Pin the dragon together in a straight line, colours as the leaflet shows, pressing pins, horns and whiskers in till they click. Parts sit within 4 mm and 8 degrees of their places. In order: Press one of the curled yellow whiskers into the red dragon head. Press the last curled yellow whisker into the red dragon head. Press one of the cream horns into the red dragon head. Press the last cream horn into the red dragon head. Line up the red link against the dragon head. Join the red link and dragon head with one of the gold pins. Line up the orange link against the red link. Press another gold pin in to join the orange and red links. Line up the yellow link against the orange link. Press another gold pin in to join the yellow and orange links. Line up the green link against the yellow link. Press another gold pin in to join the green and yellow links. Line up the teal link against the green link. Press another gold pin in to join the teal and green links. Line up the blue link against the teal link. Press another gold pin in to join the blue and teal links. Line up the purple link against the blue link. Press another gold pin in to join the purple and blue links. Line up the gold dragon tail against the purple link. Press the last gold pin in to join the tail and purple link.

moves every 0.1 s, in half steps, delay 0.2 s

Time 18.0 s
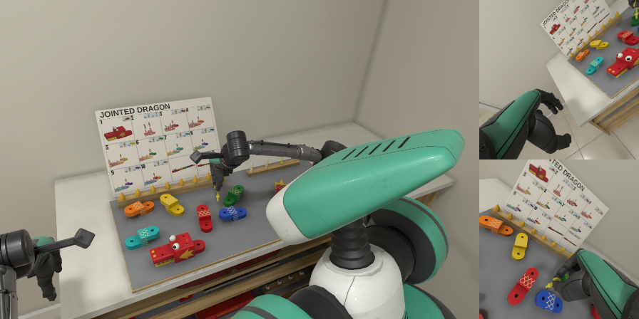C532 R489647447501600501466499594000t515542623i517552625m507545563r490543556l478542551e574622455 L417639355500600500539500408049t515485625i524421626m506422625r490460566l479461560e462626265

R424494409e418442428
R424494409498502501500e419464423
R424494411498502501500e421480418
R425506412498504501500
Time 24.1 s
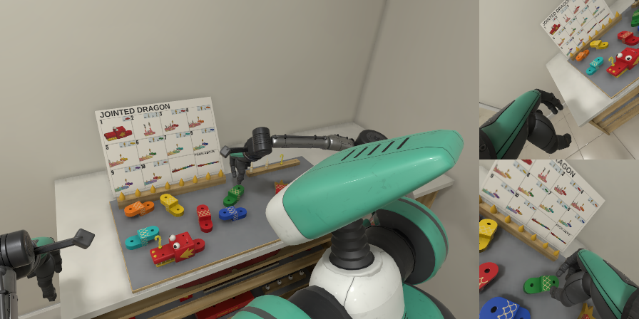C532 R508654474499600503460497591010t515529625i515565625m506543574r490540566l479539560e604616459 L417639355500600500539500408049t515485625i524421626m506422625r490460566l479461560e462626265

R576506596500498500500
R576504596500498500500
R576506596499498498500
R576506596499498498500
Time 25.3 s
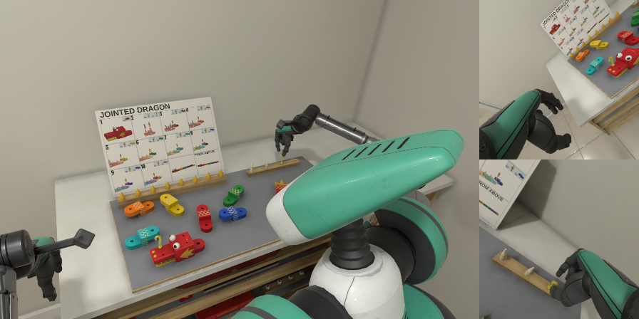C532 R551658527500600500455500589010t515529625i515565625m506543574r490540566l479539560e629624454 L417639355500600500539500408049t515485625i524421626m506422625r490460566l479461560e462626265

hold
hold
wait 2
R503510501t500506500i500496501
R503520503500498500500
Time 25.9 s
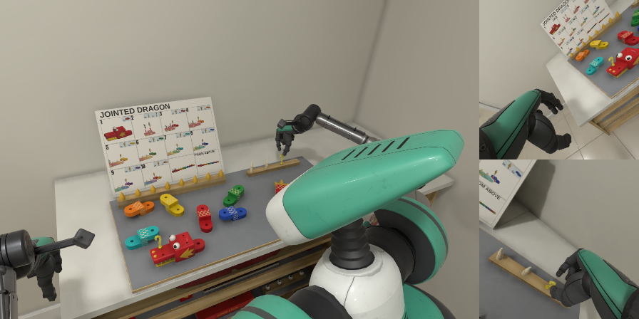C532 R551658528500600500455500590010t515529625i515565625m506543574r490540566l479539560e629624454 L417639355500600500539500408049t515485625i524421626m506422625r490460566l479461560e462626265

R503528501t500506500i501495500
R502526499t500506500i501492500
Rt500505500
R502506499t500505500i501493500
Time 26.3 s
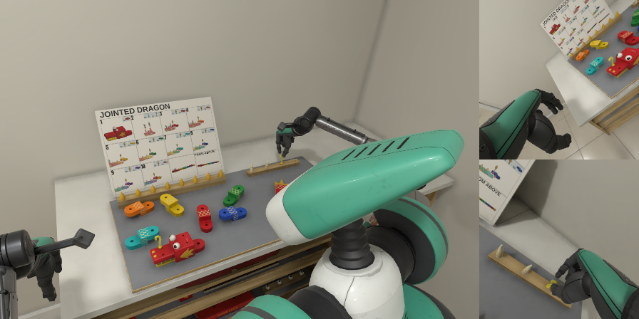C532 R551661528500600500455500589003t515534625i515561626m506543574r490540566l479539560e629624454 L417639355500600500539500408049t515485625i524421626m506422625r490460566l479461560e462626265

Rt500506500i501494499
R500500500t501511496i502488495m500500499r500500499l500500499
Rt502520491i504479490m500500497r500500497l500500497
R500498500t503526487i505474487l501500497
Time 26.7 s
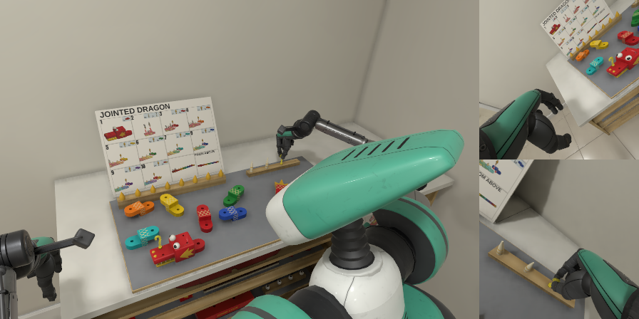C532 R551664528500600500455500589000t515539625i516555626m506543574r490540566l479539560e630625454 L417639355500600500539500408049t515485625i524421626m506422625r490460566l479461560e462626265

R500488500m500500497r500500497
R499472498t504525488i505475488m500500497r500500497l501501497
R496448495m500500497
R491434486m500500497r500500497
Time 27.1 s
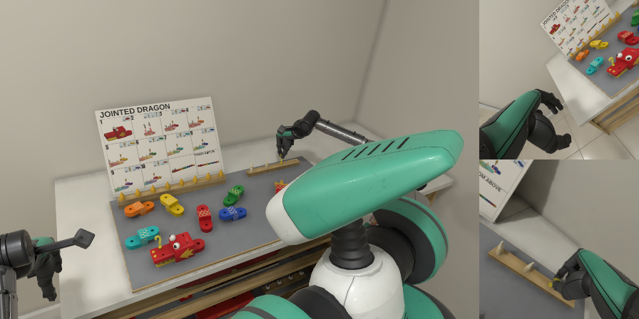C532 R551663528500600500455500589000t515541624i516553625m506543571r490540563l479539557e629625454 L417639355500600500539500408049t515485625i524421626m506422625r490460566l479461560e462626265

R470446458500502500500t503521490i504478489m500500497r500500497l500500498
R448468428t503513495i503486494m500500497l500500498e491484503
R435488409500504500500m500500497r500501497l500500498e487484505
R431492406t503517493i502483493m500500497l500501498
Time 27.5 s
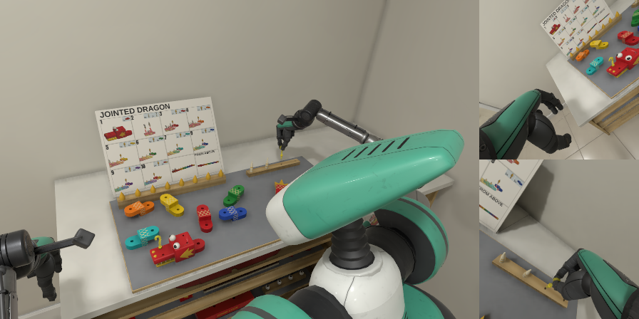C532 R549652525500600500455500589000t515541624i517552625m506544567r490540560l479540554e628623454 L417639355500600500539500408049t515485625i524421626m506422625r490460566l479461560e462626265

R431496404498504501500t503520492i502480491m500501498
R431494404t503523490i502477489m500501498r500501499
R431496404497504499500t504525488i504475487l500501499
R431494406t505528486i506473485m500501499r499501499e453480511
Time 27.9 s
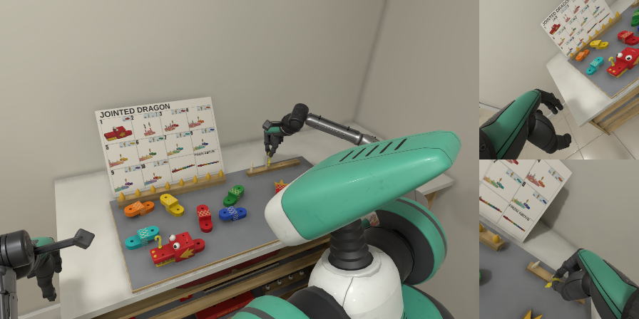C532 R535650506500600501458499591000t515541624i518552626m506544564r490541557l479540552e625620455 L417639355500600500539500408049t515485625i524421626m506422625r490460566l479461560e462627266

R431496406498504501500r499501499e446476509
R431494406r499502499e439474508
R431496404498504501500i505474486
R431496406
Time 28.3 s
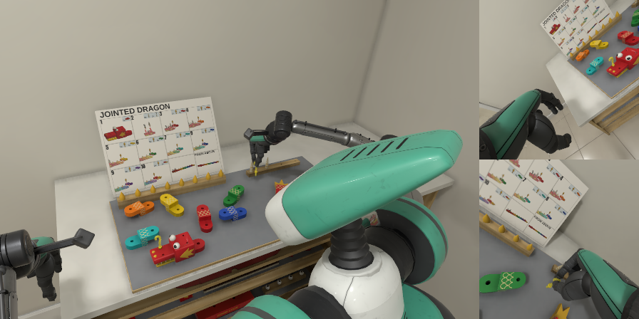C532 R521649488500600501460499592000t515541624i517551625m506545562r490542556l478541551e616617457 L417639355500600500539500408049t515485625i524421626m506422625r490460566l479461560e462626265

R431496406499504498500
R431496406e415478495
R431494404498504501500e410476488
R433494405e410478482
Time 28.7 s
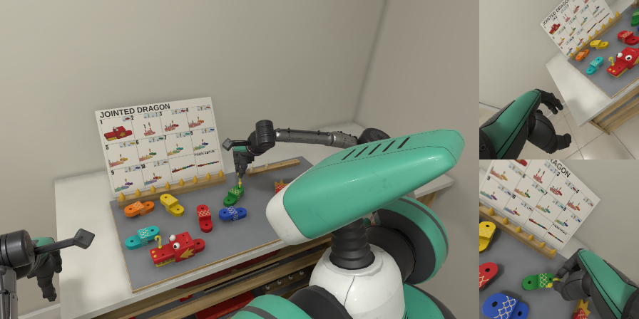C532 R507649469500600501463499593000t515541624i517552625m506545562r489543556l478541551e601613458 L417639355500600500539500408049t515485625i524421626m506422625r490460566l479461560e462626265

R433494405498504501500e408482476
R431494406e405484469
R431494406498502501500e404484461
R431496406500504500500e408482453
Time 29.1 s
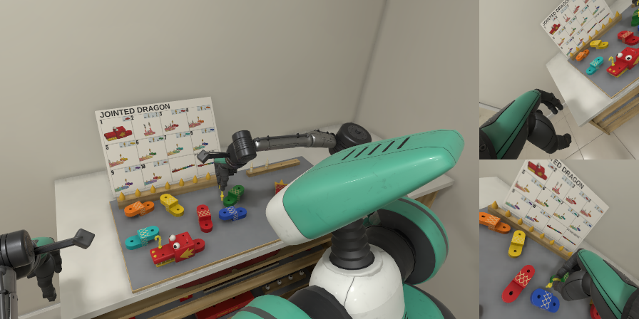C532 R493648450500600500465500594000t515541624i517552625m506545562r489543556l478541551e582609455 L417639355500600500539500408049t515485625i524421626m506422625r490460566l479461560e462626265

R433496405500504500500
R431496406500504500500t506527487
R431494406
R431496406498502501500
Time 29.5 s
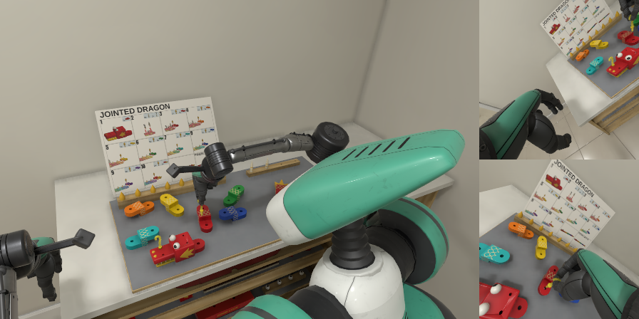C532 R479647431500600501468500595000t515541624i517552625m506545562r489543556l478541551e563605446 L417639355500600500539500408049t515485625i524421626m506422625r490460566l479461560e462626265

R434502407498504501500e425498419
R436512413501504502500e433502416
R452526433501502502500e451512437
R471538457e469516462
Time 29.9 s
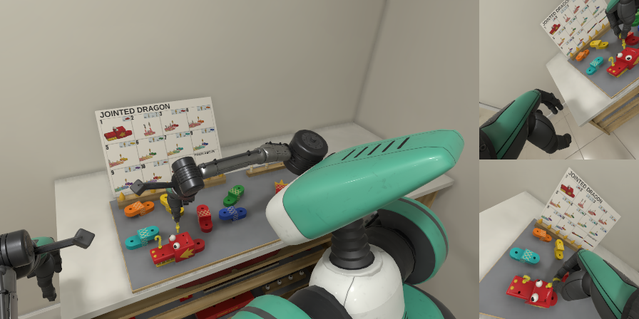C532 R465646412500600500470500595000t515541624i517552625m506545562r489543556l478541551e546605431 L417639355500600500539500408049t515485625i524421626m506422625r490460566l479461560e462626265

R487530483e487516488
Rt506521491i503481491
Rt505512496i501489496l500501500
hold
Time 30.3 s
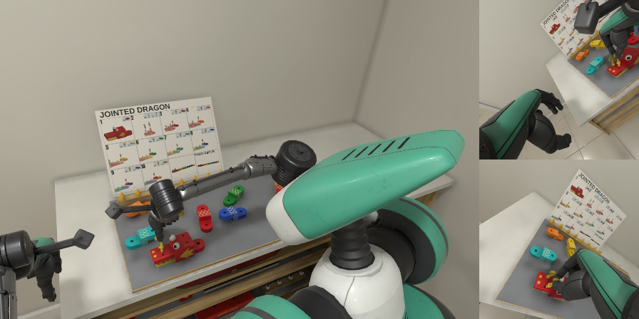C532 R457652402500600501471499596000t515541624i517552625m506545562r489543556l478541551e539608421 L417639355500600500539500408049t515485625i524421626m506422625r490460566l479461560e462626265

Rt505513495
hold
hold
R503502501503492501500
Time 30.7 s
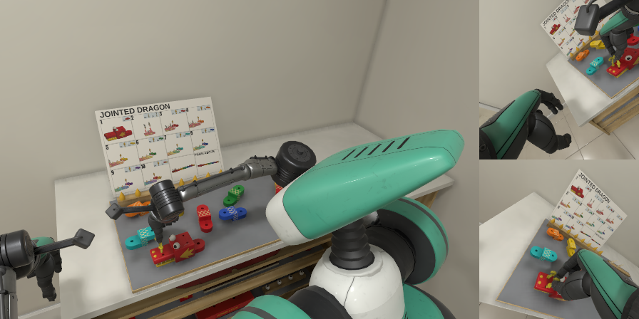C532 R457652402500600500471500596000t516540624i516553626m506545562r489543556l478542551e539608422 L417639355500600500539500408049t515485625i524421626m506422625r490460566l479461560e462626265

R505504502505484502500
R506508504506478504500
R505510502503478503500
R503512501503486501500
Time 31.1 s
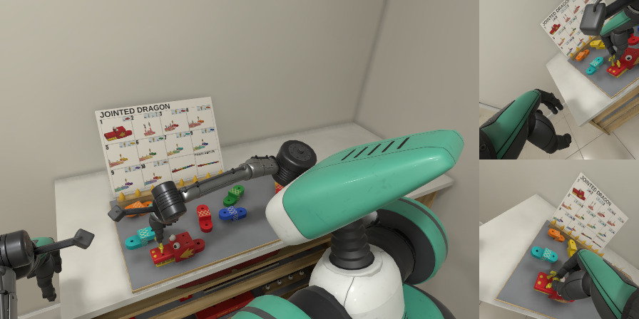C532 R457653402499600502466498594000t516540624i516553626m506545562r489543556l478542551e540608423 L417639355500600500539500408049t515485625i524421626m506422625r490460566l479461560e462626265

R502512499501494502500t503513496
R502514499
R503514501500500500500
hold
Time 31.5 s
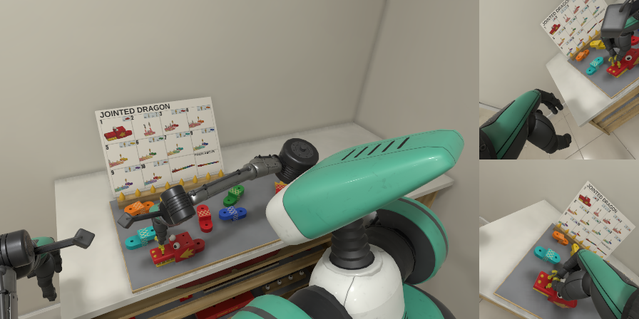C532 R458655403497600504456495590000t516540624i516553626m506545562r489543556l478542551e542609427 L417639355500600500539500408049t515485625i524421626m506422625r490460566l479461560e462626265

hold
hold
hold
R500500500
